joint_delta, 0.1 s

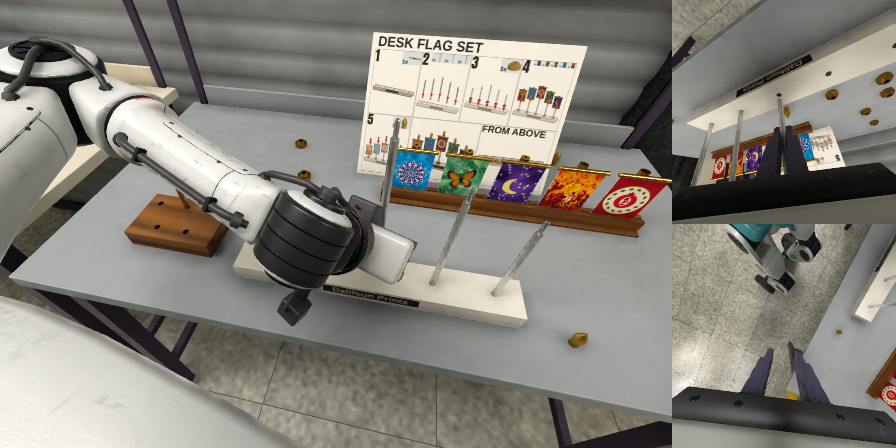R joints 134 81 -99 121 -64 115 -73, 300 -361 268, 0 1 -100, 87 49 0, 38. L joints 90 38 -100 138 37 -88 97, 451 98 116, 70 -9 -71, 12 99 0, 9. Torso joints 279. Base. Head 25 48. Camera 142 33 486, 61 28 -74, 42 -91 0

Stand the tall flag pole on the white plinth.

L493499494499488501503491 B500500500 E499500
